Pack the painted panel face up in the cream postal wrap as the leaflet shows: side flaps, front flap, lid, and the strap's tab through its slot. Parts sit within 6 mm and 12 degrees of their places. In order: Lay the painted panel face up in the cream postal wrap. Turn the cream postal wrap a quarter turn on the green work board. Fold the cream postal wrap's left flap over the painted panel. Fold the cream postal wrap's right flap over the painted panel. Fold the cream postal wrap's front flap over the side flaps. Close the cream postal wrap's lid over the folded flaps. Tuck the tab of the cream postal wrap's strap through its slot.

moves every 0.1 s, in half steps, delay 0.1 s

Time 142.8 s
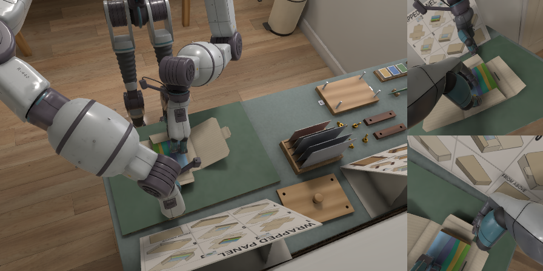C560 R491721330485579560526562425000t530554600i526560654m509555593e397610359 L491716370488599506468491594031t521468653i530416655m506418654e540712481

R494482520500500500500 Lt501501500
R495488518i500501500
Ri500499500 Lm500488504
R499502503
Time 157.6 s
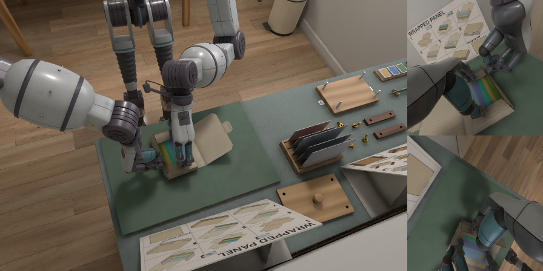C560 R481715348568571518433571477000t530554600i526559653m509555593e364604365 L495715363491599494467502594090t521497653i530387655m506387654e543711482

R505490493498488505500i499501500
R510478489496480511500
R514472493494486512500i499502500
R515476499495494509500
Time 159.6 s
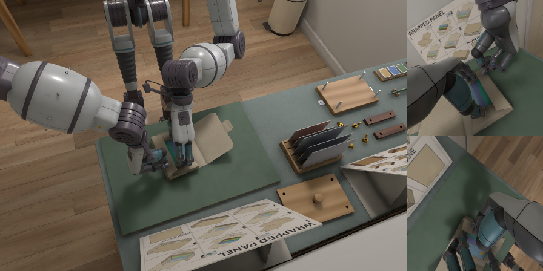C560 R486715348567570525436571470000t530553600i526558653m509555593e368605364 L495715363491599494467502594088t521496653i530388655m506387654e543711482

R497510499i497513503 Lt501474499i500518500m500512500
R497512499i497513503 Lt501475498i500516499m500510499
Ri497514503 L499502498t500490499i500505499m500504499
R497510499i497514503 Lt499516501i500490500m499497501
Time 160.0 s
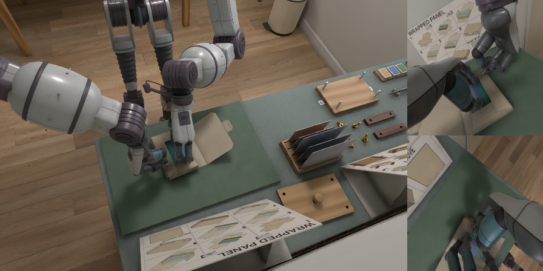C560 R486715348567570525436571470000t530554600i526558653m509555593e368605364 L495715363491599494467502594046t522470652i530407654m506399653e543711482

R499500498500500500500i497515503 Lt499523501i500485500m499491501
Ri497516503 Li500488500m499489501
R500504500 Lt500511500m500491501
Lt500508499m500493500
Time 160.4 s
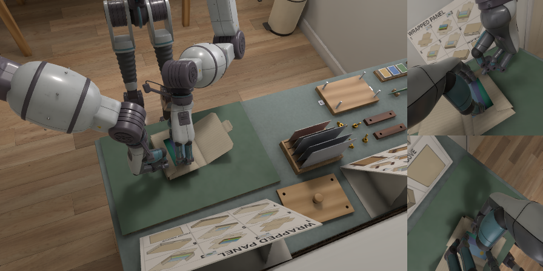C560 R486715348567570524437571470000t530554600i526561654m509555593e368605364 L495715363491599494467503594079t522490653i530391654m505390655e543711482

Lm500496500
Ri497514502 Lt500505499
Lm501499500
Lt499504500m501500500
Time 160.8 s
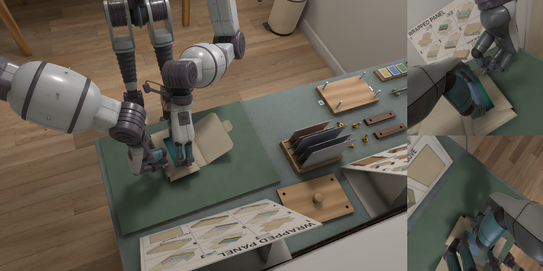C560 R486715348567570524437571470000t530554600i526561654m509555593e368605364 L495715363491599494467503594084t522494653i530391654m505387654e543711482

L500500500m501501500
R497512499 L505478502
R496518500502500504500 L512450506t499502500m500502500
R496520500 L517430507t500499500m500502500
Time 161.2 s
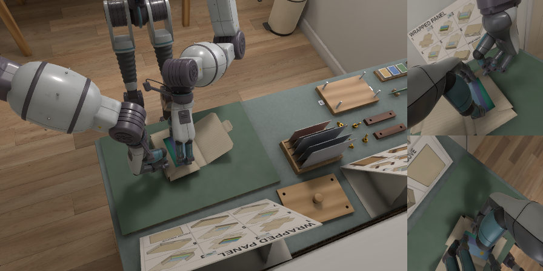C560 R486715348567570525436571470000t530554600i526559654m509555593e368605364 L496710364491599494467503594087t521497653i530391654m506388654e544711481

Ri497516503 L521428508501500502500t500497500m500502500
L544442519500498509500
Ri496518504 L575462531496496515500e544496546
R498512501i496519504 L599484546493494523500e557500590
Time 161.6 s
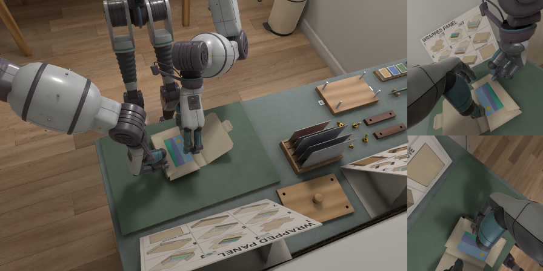C560 R486716348567570525436571470000t530554600i526558653m509555593e368606364 L505698368485599492466502594083t521494653i530391654m506390654e549709482

L613496555491492527500
L616502558490492529500
L614504554490492529500
L607512548491492527500
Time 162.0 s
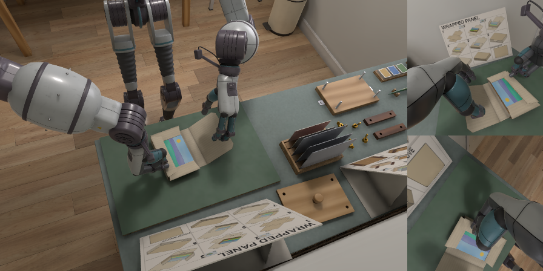C560 R486716348567570525436571470000t530554600i526558653m509555593e368606364 L528697380466593484460501592083t521494653i530391654m506390654e559708508

L597522545493492523500
L568544532495494518500
L539566517
L515574504499498503500
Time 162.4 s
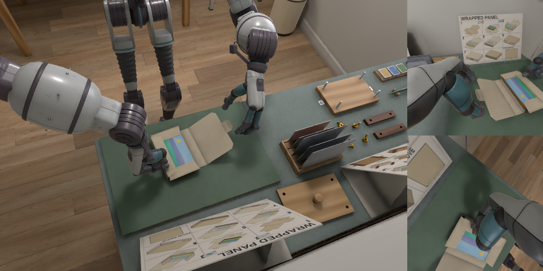C560 R486716348567570524436571470000t530554600i526558653m509555593e368606364 L543705387455587479457500590083t521494653i530391654m506390654e560706527

L504568498
L499546498
L500520500
hold
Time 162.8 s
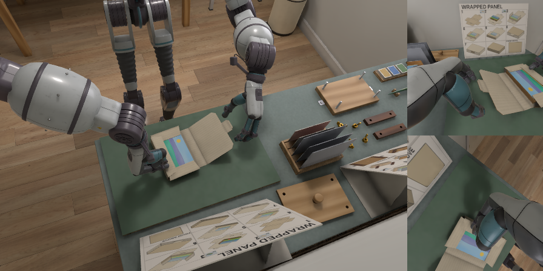C560 R486716348567570525436571470000t530554600i526558653m509555593e368605364 L543715387455587478457500590083t521494653i530391654m506390654e557707531

hold
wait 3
L500500496
hold
hold
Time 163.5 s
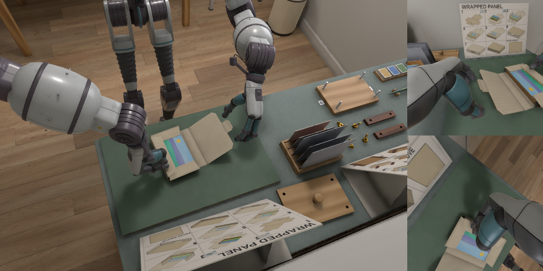C560 R486716348567570525436571470000t530554600i526558653m509555593e368605364 L543714387455587478457500590083t521494653i530391654m506390654e557707531

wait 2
R497510499
R497508499
hold
R497508499
hold
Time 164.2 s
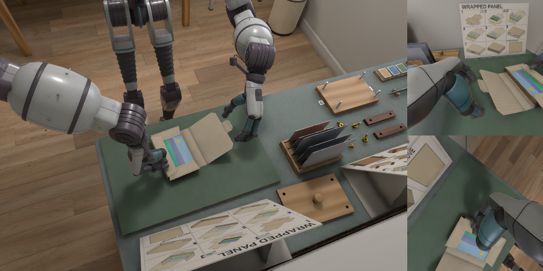C560 R486715348566570525436571470000t530554600i526559654m509555593e368605364 L543714387455587478457500590083t521494653i530391654m506390654e557707531

hold
hold
hold
R498508501
hold
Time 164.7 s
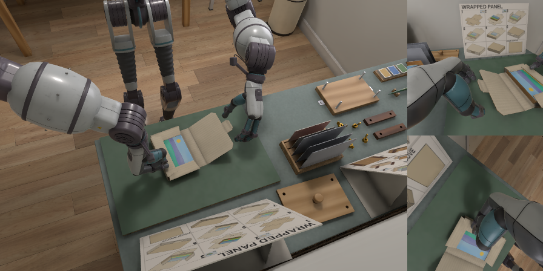C560 R486715348566571525436571470000t530554600i526560654m509555593e368605364 L543714387455587478457500590083t521494653i530391654m506390654e557707531

R497506499
hold
hold
hold
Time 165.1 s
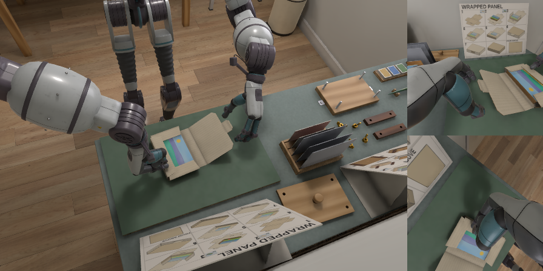C560 R486715348566571525436571470000t530555600i526561654m509555593e368605364 L543714387455587478457500590083t521494653i530391654m506390654e557707531

hold
L502470499t500502500i500497500m500498500
L502438499t500505500i500493500m500494500
L495420494501500497500t500509500i500491500m500491500
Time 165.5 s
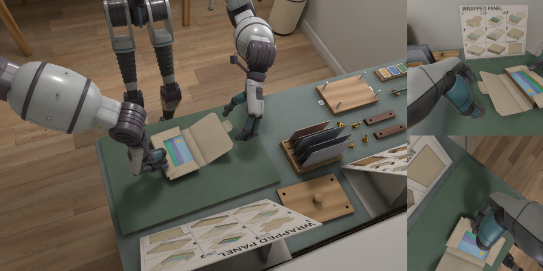C560 R486715348566571525436571470000t530555600i525562654m509555593e368605364 L543708387455587478456500590088t521496653i530388654m506388654e559706529

L482426486504500494500t500511500i500490500m500489500
L451448472508500485500t501509501i500491501m500489500
L421474460513500476500t501510499i500493500m500489500
L399494451515500471500t501507499i500494499m500492500
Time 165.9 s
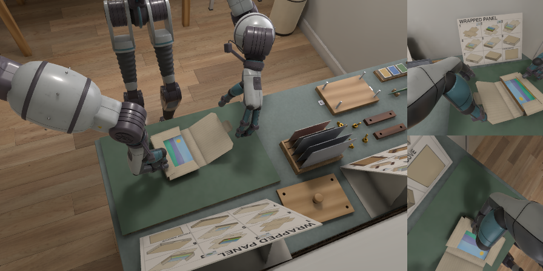C560 R486715348566571525436571470000t530555600i525562654m509555593e368605364 L534697382464592483456500590114t521509653i530374655m506374655e562707512

Ri497515503 L390502446516500468500i500496499
L387508443516500468500
L387510445516502468500
Ri497514502 L395516448515502471500
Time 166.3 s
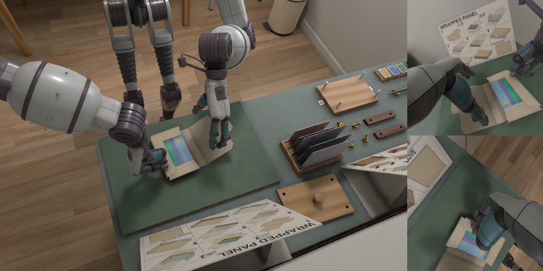C560 R486715348566571525436571470000t530555600i525561654m509555593e368605364 L512699371486599493456500590119t522514652i530372654m506370655e552708484

L407524454514500473500
L439538469509500482500
R498508501 L471544485
L494532496
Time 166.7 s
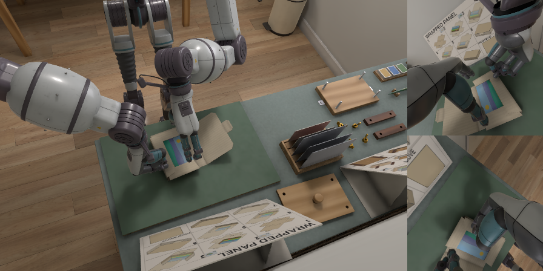C560 R485715348566571525436571470000t530555600i526561654m509555593e368605364 L499706365500600500456500590119t522514652i530372654m506370655e543708472

L502514499500502500500
hold
hold
hold
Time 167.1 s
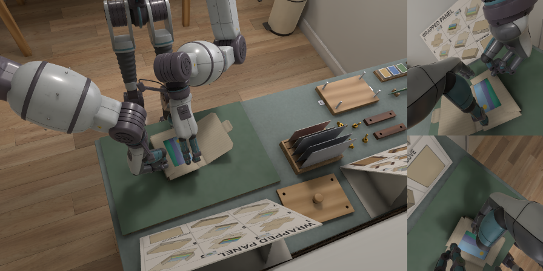C560 R486715348566571525436571470000t530555600i525562654m509555593e368605364 L499707365500600500456500590119t522514652i530372654m506370655e543708473

Lt500504499i500492497m500498499
Lt499514494i500485493m500489494
Lt499523486i500474482m500480486
Lt499524482i500475480m500477483
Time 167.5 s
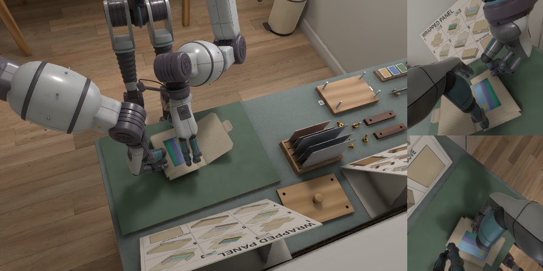C560 R486715348566571525436571470000t530555600i525562654m509555593e368605364 L499707365500600500456500590119t521527646i530358648m506359648e543708473

L499500498t503518484i500483484m500481483
Lt500509490i500491490m500490490
Lm500495495
hold
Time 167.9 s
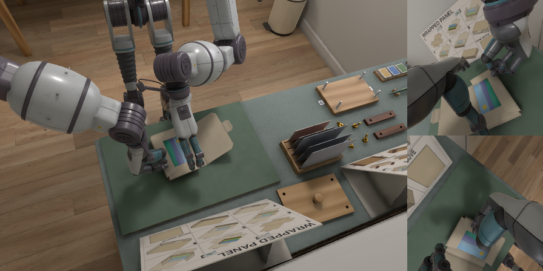C560 R486715348566571525436571470000t530555600i525562654m509555593e368605364 L499707365500600500456500590119t522544630i530341631m506341632e543708473

L500506500
L500530500
Ri498513502 L498554501e507508528
L499568503e507510534
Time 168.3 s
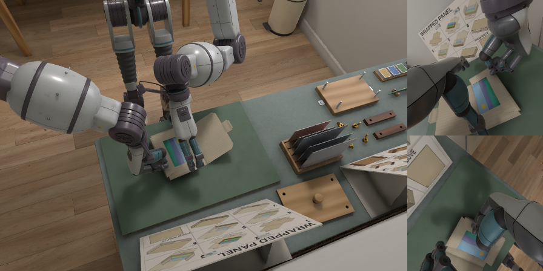C560 R486715348566571525436571470000t530555600i526561654m509555593e368605364 L498713365500600501456499590119t521544630i530340630m506340632e543709476

L501564502e505510533
L501554502
L502540499
L501522497
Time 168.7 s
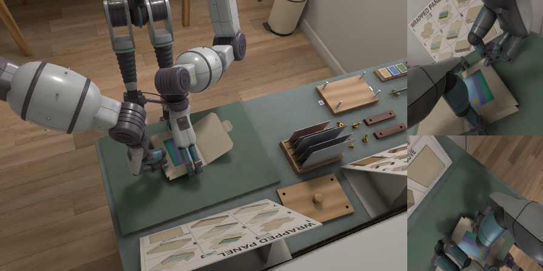C560 R486715348566571525436571470000t530555600i526561654m509555593e368605364 L499724365500600501456500590119t521544630i530340630m506340632e543711481

hold
hold
L502502499t501497502i500502502m500502502
L502496499t501494505i500505505m500505505
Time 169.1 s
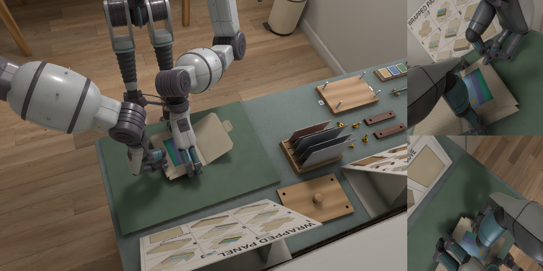C560 R486715348566571525436571470000t530555600i526561654m509555593e368605364 L499724365500600501456499590119t521545629i530340631m506341632e543711481

L501494497i500505505
L501494497t500495504i500505505m500505505
Lt500501499i500506505m500505504
L500498500t500498501i500502501m500501500
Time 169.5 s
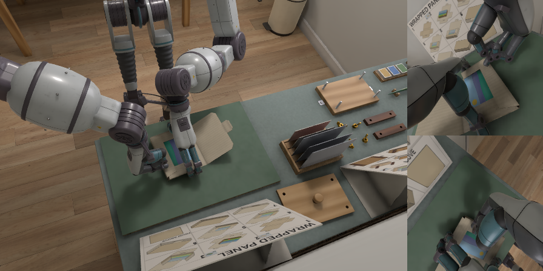C560 R486715348566571525436571470000t530555600i526561654m509555593e368605364 L499723365500600501456500590119t521541633i530346637m506347638e543711480

hold
Lt500495504i500502501m500501500
hold
hold
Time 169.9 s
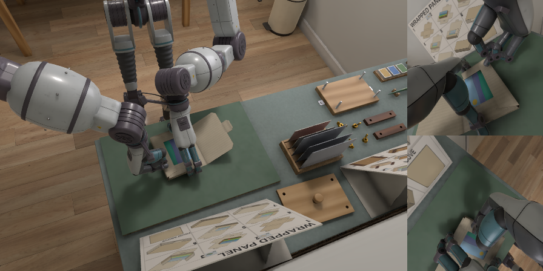C560 R486715348566571525436571470000t530555600i526561654m509555593e368605364 L499723365500600500456500590119t521538635i530348638m506348638e543711481

Lt500497502i500503502m500501502
L501502497m500501501
hold
Lt500498501m500501501
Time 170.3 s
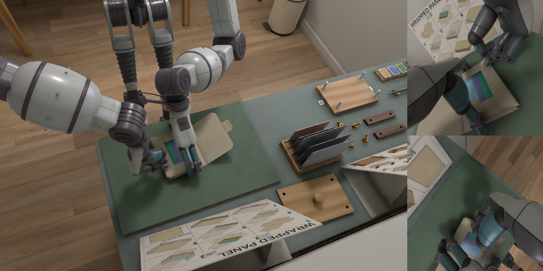C560 R486715348566571525436571470000t530555600i526561654m509555593e368605364 L499723365500600500456500590119t521536636i530350639m506349640e543711480

hold
hold
L500500500m500501500
L500496500
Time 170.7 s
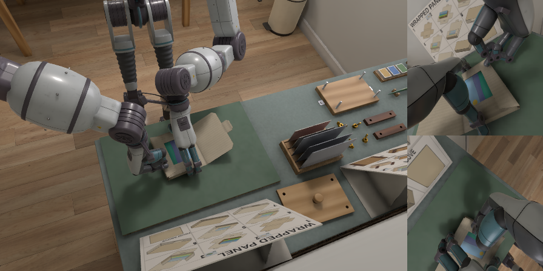C560 R486715348566571525436571470000t530555600i526561654m509555593e368605364 L499723365500600501456500590119t521536636i530350639m506350641e543711480

L500496500i500502501
L500494500t500498501
Lt500497502i500502501
Lt500497502i500503501m500501500
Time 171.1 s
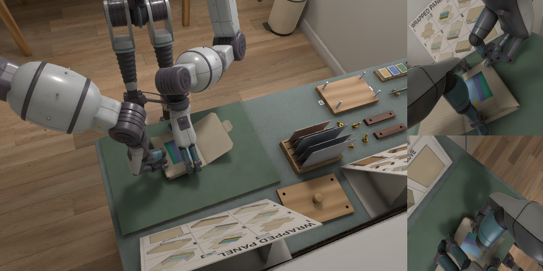C560 R486715348566571525436571470000t530555600i526561654m509555593e368605364 L499722365500600500456500590119t522534638i530351640m506351640e543711480

R500500500500500500500 Lt500497502i500503502m500501501
Lt500497502m500501501
Lt500497502i500502502m500501501
Lt500497503i500503502m500502501
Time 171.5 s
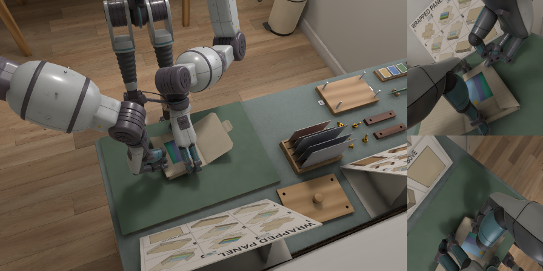C560 R486714348567570525436571470000t530555600i525564655m509555593e368605364 L499721365500600500456500590119t522531640i530353641m506352641e543711480

Ri498510502 Lt500497503i500504502
Lt499497502i500505502m500503501
Ri498509501 Lt499493504i500507504m500504503
Lt500492504i500507504m500505503
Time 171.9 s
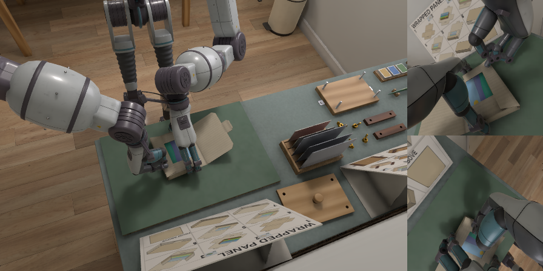C560 R486714348567570525436571470000t530555600i525564655m509555593e368605364 L499721365500600500456500590119t521527644i530357643m506355643e543711480

R498510501i498508501 Lt500491504i500507504m500504503
R498512501503502501500 Lt501491503i500508504m500504502
R498512501i498508501 L498502501t501490503i500509504m500505502
Lt501488504i500510505m500506503
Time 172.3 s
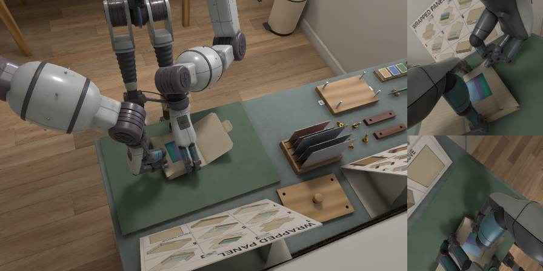C560 R486715348567570525436571471000t530555600i526561654m509555593e368605364 L499721365500600500456500590119t522524645i530358645m506357645e543711480

Ri498510502 Lt500487504i500512505m500507503
R498506501 Lt500485505i500513505m500508503
Lt500484505i500513505m500508503
Lt501487504i500510504m500507502
Lt499495502i500504502m500503501
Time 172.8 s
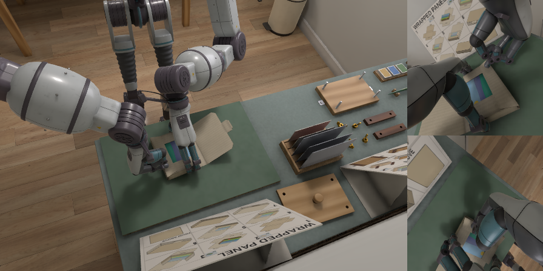C560 R486715348567570525436571471000t530555600i526561654m509555593e368605364 L499721365501600499456501590119t522525645i530358646m506357647e543711480

Ri498511502 Lt500500499i500499500m500500499
Lt497500500i500499499m500499499
Lt500501500m500499499
Lt501501499i500500499m500499499
Lt507503498i500498498m500498498
L502502499501500502500t500508496i500494495m500494495
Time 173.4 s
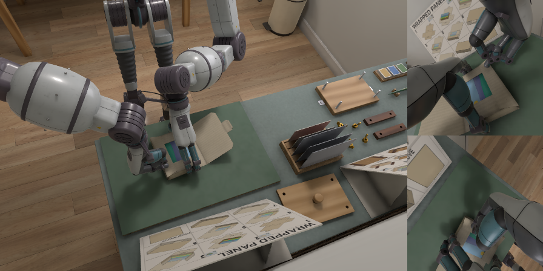C560 R486715348567570525436571471000t530555600i526561654m509555593e368605364 L498721365500600500456500590119t522526644i530356644m506355645e543711480

Ri498512502 Lt498510492i500489491m500491492
Lt497511491i500488490m500489491
Lt499509491i500490491m500490491
Lt500507493
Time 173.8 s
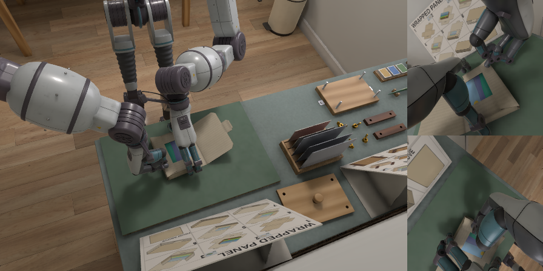C560 R486715348567570525436571471000t530555600i526561654m509555593e368605364 L499721365500600500456500590119t522539635i530344634m506345636e543711480

hold
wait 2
L499500498
Ri498512502
L500492500
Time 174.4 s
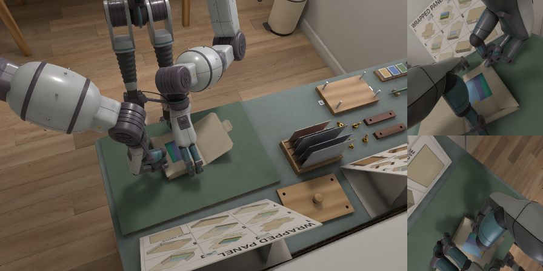C560 R486715348567570525436571471000t530555600i526561654m509555593e368605364 L499721365500600500456500590119t522544630i530340630m506340631e543711480

L500484500
L500472500
L500466500
L501468497
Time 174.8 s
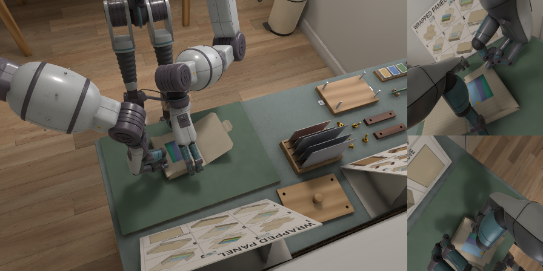C560 R486715348567570525436571471000t530555600i526561654m509555593e368605364 L498717365500600500456500590119t522544630i530340630m506340631e543710478

L501474497
L499484498
hold
Ri498512502
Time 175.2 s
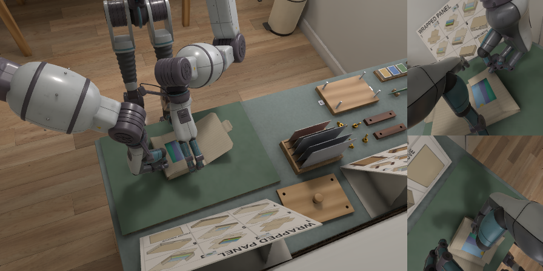C560 R486715348567570525436571471000t530555600i526561654m509555593e368605364 L498712365500600500456500590119t522544630i530340630m506340631e542710476

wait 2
Lt500499502i500502503m500500501
Lt501492509i500510512m500506507
Lt502483516i500518517m500514514
Ri498513502 Lt500475517i500527519m500526519
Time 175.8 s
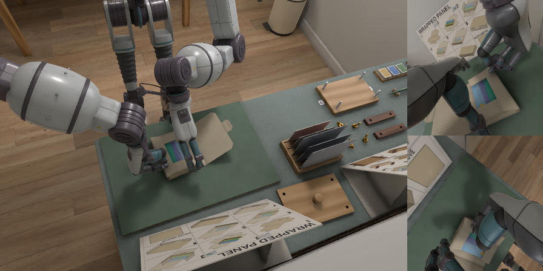C560 R486715348567570525436571471000t530555600i526561654m509555593e368605364 L498712365500600500456500590119t523537639i530348641m506346638e542710476

Lt501478513i500518511m500519514
Lt501486507i500513506m500512508
R498508501 Lt499493503m500507504
hold
